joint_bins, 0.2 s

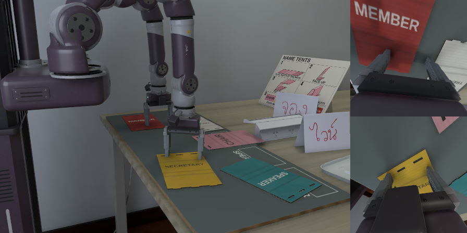R joints -12 35 49 92 1 4 -49, 359 -124 25, 0 0 -100, 87 -49 0, 93. L joints 10 46 32 97 1 5 -98, 388 247 25, -1 0 -100, 100 6 -1, 94. Torso joints 731. Base. Camera 29 -977 400, 32 91 -27, 94 -33 0

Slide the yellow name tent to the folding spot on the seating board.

129 131 124 127 126 130 157 255 129 124 132 133 131 122 125 255 128 128 128 128
